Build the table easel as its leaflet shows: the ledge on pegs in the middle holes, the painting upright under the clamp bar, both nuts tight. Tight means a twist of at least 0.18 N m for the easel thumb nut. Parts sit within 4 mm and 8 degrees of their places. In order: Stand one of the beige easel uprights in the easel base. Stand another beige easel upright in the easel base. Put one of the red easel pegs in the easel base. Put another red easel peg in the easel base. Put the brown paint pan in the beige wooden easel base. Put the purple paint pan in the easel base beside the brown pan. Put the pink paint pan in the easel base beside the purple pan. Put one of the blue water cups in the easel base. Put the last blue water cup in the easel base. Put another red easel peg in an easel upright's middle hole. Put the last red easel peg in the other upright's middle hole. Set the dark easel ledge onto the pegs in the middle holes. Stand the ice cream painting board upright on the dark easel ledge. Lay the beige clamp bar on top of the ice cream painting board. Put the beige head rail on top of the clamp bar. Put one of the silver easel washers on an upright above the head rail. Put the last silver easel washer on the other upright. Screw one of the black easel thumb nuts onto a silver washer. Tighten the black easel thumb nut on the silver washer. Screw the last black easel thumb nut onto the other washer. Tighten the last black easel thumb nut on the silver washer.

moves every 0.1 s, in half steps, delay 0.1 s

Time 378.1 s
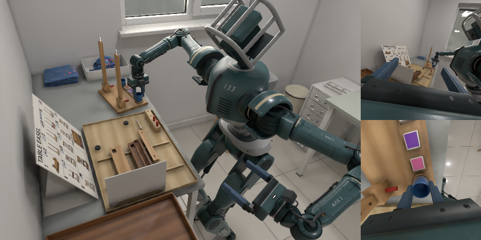C538 R451707568500600501579500561039e509633612 L548644376426487566567500574110e645637385

R500504500
R500504500
R500506500
hold
R500504500
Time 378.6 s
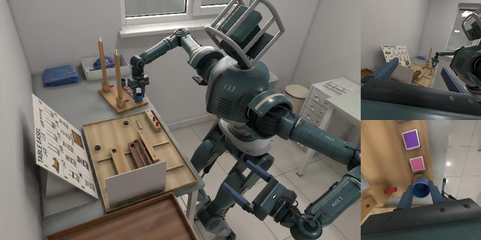C538 R451709567500600501579500561039e509633612 L548644376426487566567500574110e645637385

hold
hold
hold
R500500500500500500514
R500500500500500500511
hold
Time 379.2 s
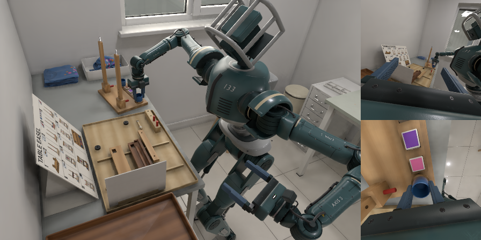C538 R451709567500600501579500561041e509633612 L548644376426487566567500574110e645637385

hold
hold
hold
R500480498
R500460496
R502438492498502500500
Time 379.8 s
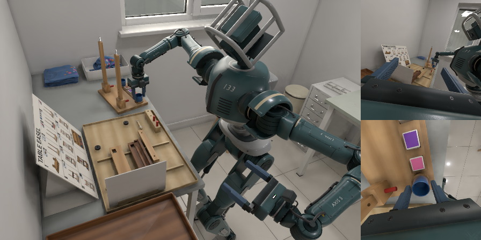C538 R450706567500600501579500561050e509633612 L548644376426487566567500574110e645637385

R506430484496502496496e508506504
R516438464492504494500
R528456442488504490496
R536472428484506488496
R536478422482506488500
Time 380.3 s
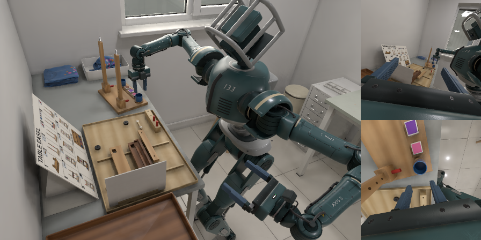C538 R456691556505600492581500558042e509633612 L548644376426487566567500574110e645637385

R536480422482508488496
R538482424480508486500
R538488428478508486496
R534494434476506486500
R530500442474506486495
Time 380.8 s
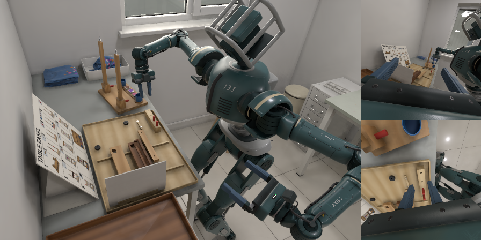C538 R466687537516595474585500553034e505634611 L548644376426487566567500574110e645637385

R526502450472506486500
R524502452472506486500
R522500452474506486497
R522500450474506486500
R522498452474506486500
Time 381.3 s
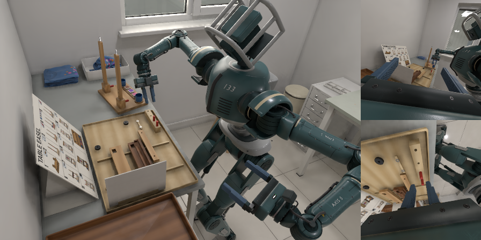C538 R472688524526583451588501548026e505635611 L548644376426487566567500574110e645637385

R520498458476506488500
R518498466480506490500
R514500474486504492500
R510500482490502494503
hold
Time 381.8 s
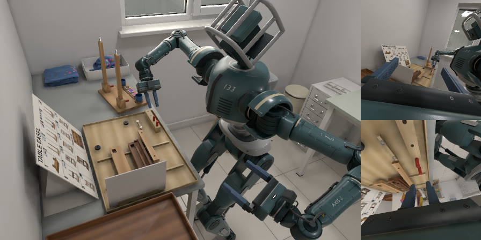C538 R476688516530573438590500544026e505635611 L548644376426487566567500574110e645637385

R502500498498500500497
hold
R500500500
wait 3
R500500498 B500499500
R500500494 B499498500
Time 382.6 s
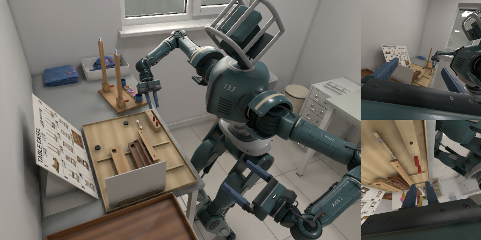C538 R476687515530572437590501544024e504635611 L548644376426487566567500574110e645637385

R500500492 B499497500
R500500492 B498496500
R500500490 B498495499
R500500488 B497495499
R502500486 B497494499
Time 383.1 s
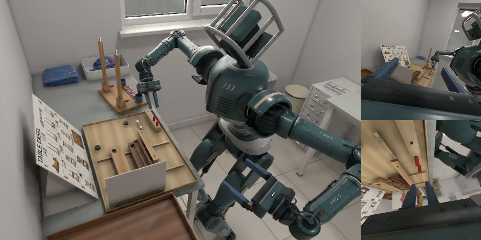C538 R476688515530571437590501544024e503636612 L547644379427487567567500574110e645637387

R502500482 B497493500
R500500480 B496491500
R498500480 B496491499
R500500478 B495490499
R502500476 B495490499
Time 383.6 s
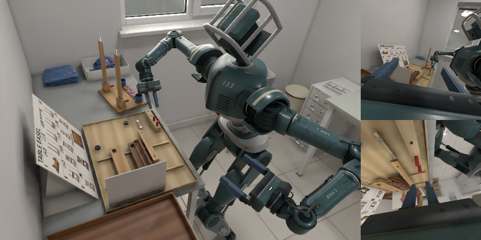C538 R476687515530571437590501544024e499637614 L547644383427487567567500574110e644637391

R502500474 B495489499
R500500474 B495488499
R498500472e474502484 B494487499
R500500470 B494486499
R502500468 B494486499
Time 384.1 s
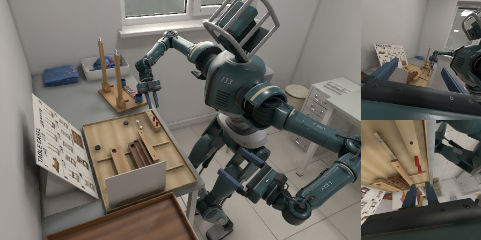C538 R476687515530572437590501543024e492638619 L546644391427487567568500574110e643636399

R502502468500498500500 B494486499
R500500468 B493486499
R500498466e470506478 B493485499
R500498464 B493484499
R500500464 B493484499
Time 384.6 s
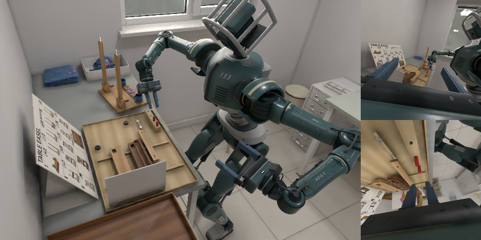C538 R476687515530572437590501544024e486641621 L546644399427487567568500573110e643636405

R502500464 B493484498
R502500464 B492484498
R500500464e472500472 B492484499
R500500464 B493484499
R500498462 B493484499
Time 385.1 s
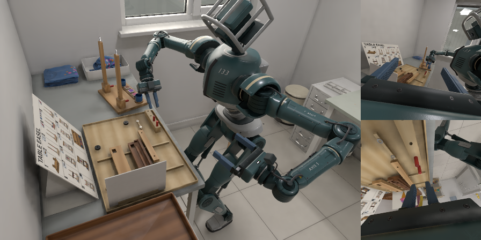C538 R476687515530572437590501543024e477642624 L545644409428487568568500573110e642636416

R500500464500498500500 B493484499
R500500464 B492484499
R500500464 B493484498
R502500464 B493484498
R500500466 B493485499
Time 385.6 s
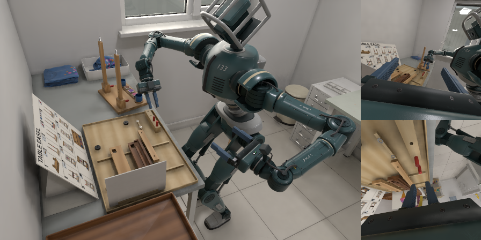C538 R476687516530572437590500544024e471644625 L544644419428487568569500573110e641636425

R500500468 B493485499
R502498468 B493486499
R502500468 B494486499
R500500468 B494486499
R500500470e484496472 B494487499
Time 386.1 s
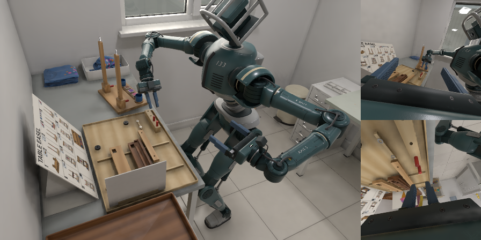C538 R476687516530572437590501543024e467645626 L543644427428487568569500572110e640636433

R500500474 B494488499
R500500474 B495488499
R500500474500498500500 B495489499
R500500476 B495490499
R500500478 B496491499
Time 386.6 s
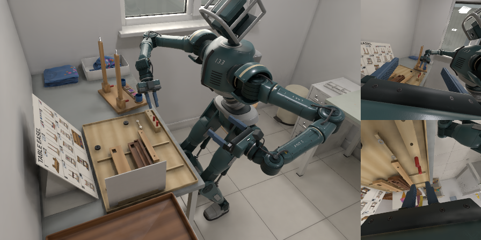C538 R476688516530572437590500544024e464644626 L543644433428487569569500572110e640636438

R502498480 B496491499
R500500482 B496492499
R500500486 B497493500
R500500486 B498494500
R500500488 B498494500
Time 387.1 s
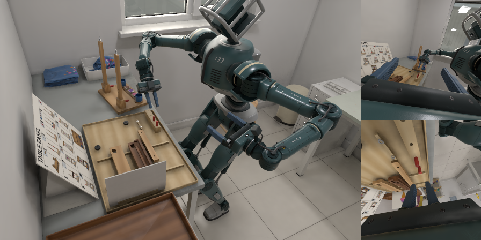C538 R476687516530572437590501544024e462645626 L542644438429487569569500572110e640636444

R500500490 B498495499
R500500494 B498497500
R500500494 B499498500
hold
hold
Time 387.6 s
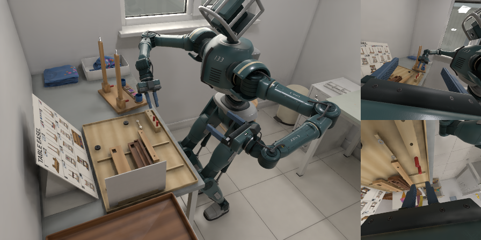C538 R476687516530572437590500544024e461645627 L542644440429487569569500572110e640636445

hold
hold
R502522498
R504546498
R504558498
R502552498
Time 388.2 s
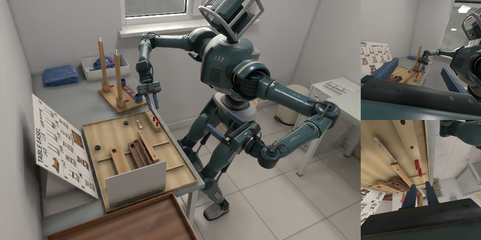C538 R477694516530572437590500544024e462648626 L542644440429487569569500572110e640636445

R500532498
hold
hold
hold
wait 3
R500506502
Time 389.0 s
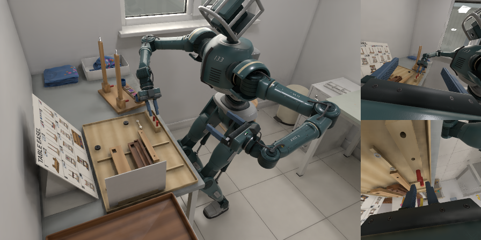C538 R477699515530572437590501544024e462650625 L542644440429487569569500572110e640636445

R500512504
R500520504
R500524504
R500524502
R500520500
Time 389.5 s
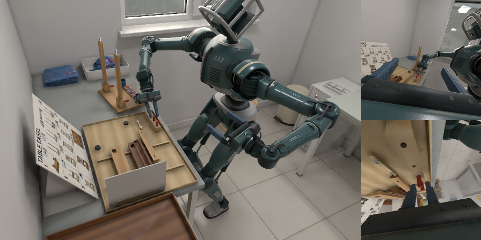C538 R477704516530572437590500544024e462652626 L542644440429487569569500572110e640636445

R500516498
R500512500
hold
hold
hold
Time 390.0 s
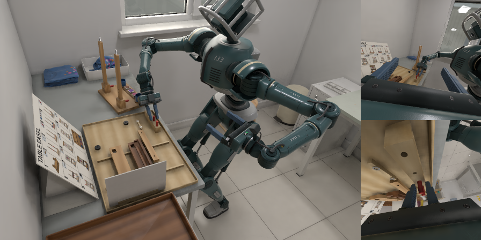C538 R477706516530572437590500544024e463654625 L542644440429487569569500572110e640636445

R498500500500500500476
hold
R500500500
hold
hold
hold
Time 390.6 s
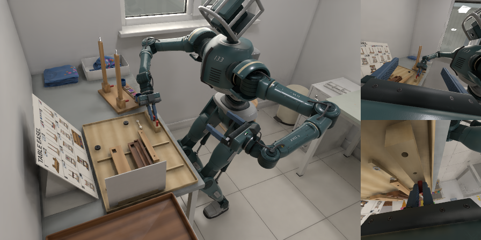C538 R477706516530572437590500544010e463654625 L542644440429487569569500572110e640636445

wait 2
R500482500
R500462500
R502442500
R502432504500498502500e496462506
R496442512502492510500
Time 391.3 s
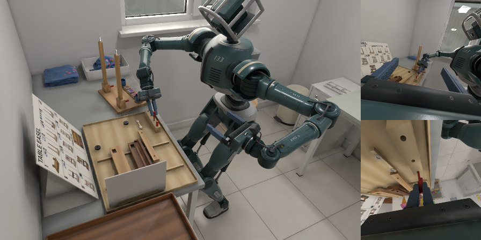C538 R477698516530572437590501544010e462651626 L542644440429487569569500572110e640636445

R490462522504486516500
R490482528506482520500
R490492528506482522500
R488498528506482522500
R488500530506482522500
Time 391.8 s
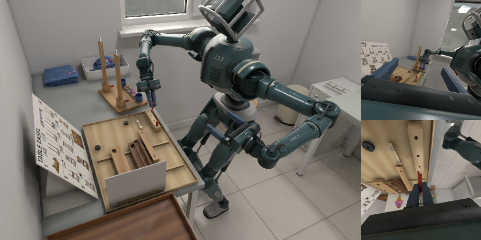C538 R474690522526578444582513555010e462643629 L542644440429487569569500572110e639636445

R488498530506482522500
R490496530506482522500
R488496530506482522500
R488496530506484522500
R488494530506484522500
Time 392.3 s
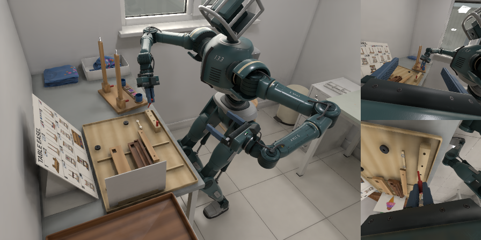C538 R471689531516586452567526570010e464639633 L542644440429487569569500572110e639636445

R488494528506482522500
R488496528506482522500
R488496526506482522500
R488496528506482520500
R488496528506482520500
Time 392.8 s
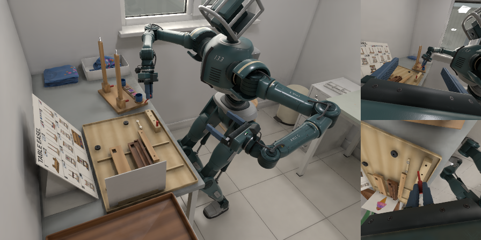C538 R468687538506591458548534581010e465637637 L542644440429487569569500572110e639636445

R486496528506484522500
R488494528506484522500
R488494528506484522500
R488496528506482522500
R486496528506482522500
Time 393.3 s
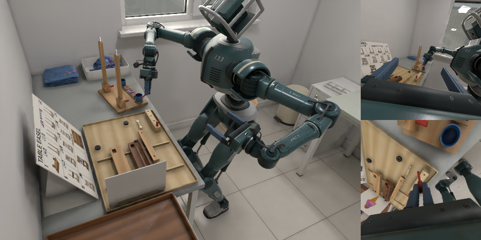C538 R465686545494593463528538588010e468635642 L542644440429487569569500572110e639636445

R486496528506482522500
R486496528506484522500
R488494528506484522500
R488494530506482522500
R486494530506482522500
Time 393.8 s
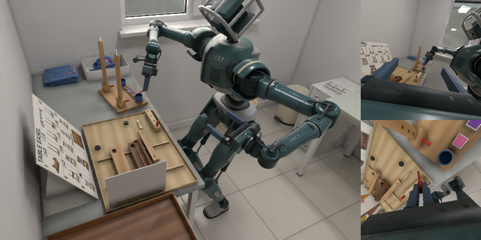C538 R462685552482592465508537593010e471634647 L542644440429487569569500572110e639636445

R482496532506482522500
R478498536506484522500
R468500546506484522500
R460502552506482520500
R458502554506482520500
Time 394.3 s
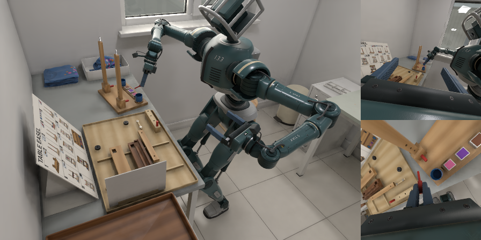C538 R455684563468588466484531594010e480635658 L542644440429487569569500572110e639636445

R458502554506484522500
R458502556504484524500
R458502558504482522500
R458502556506482522500
R458502552506484522500
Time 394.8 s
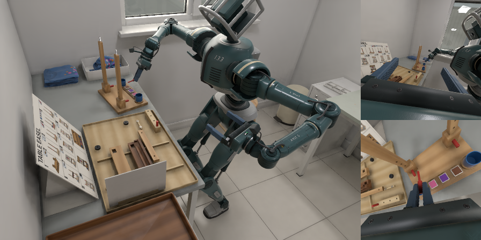C538 R444685578457582463463521591010e494637669 L542644440429487569569500572110e639636445

R456504554506484522500
R456504556506482522500e548508524
R458504558506482522500
R458504556506484522500
R454504554506484522500
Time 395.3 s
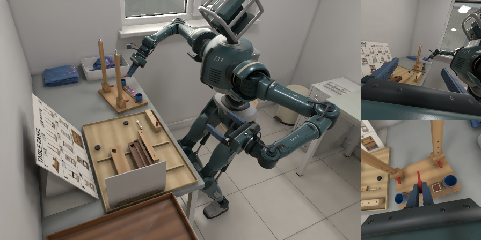C538 R434686591448575460448509585010e504638674 L542644440429487569569500572110e640637445

R450510548506484520500
R442520534504490514500
R436528520502496508500
R440528506500498502500
R448522496
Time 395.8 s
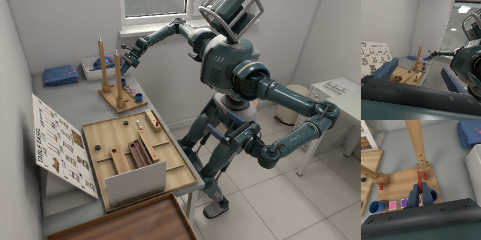C538 R418692600443570457440499580010e503638674 L542644440429487569569500572110e640637445

R462510488
R474502486
R486498490
hold
hold
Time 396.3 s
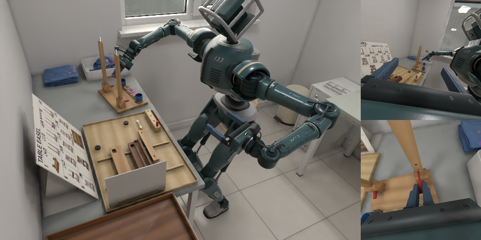C538 R412693597443570457440499580010e497638671 L542644440429487569569500572110e640637445

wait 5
R498498500
R496496500
R494496498
R494498496
R494500496
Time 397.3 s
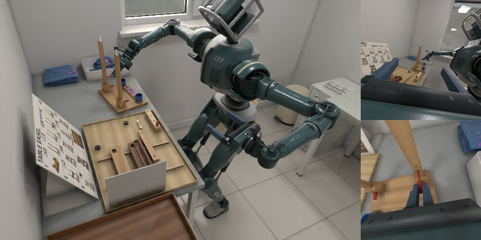C538 R411692597443570457440499580010e496638670 L542644440429487569569500572110e640637445

R494500496
R494500494
R494500494
R494500496
R494500496
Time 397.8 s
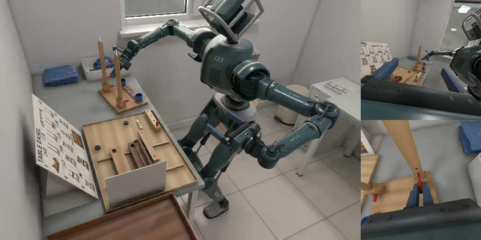C538 R409692596443570457440499580010e494639669 L542644440429487569569500572110e640637445

R494500496
R494498496
R494498496
R494500494
R494500494
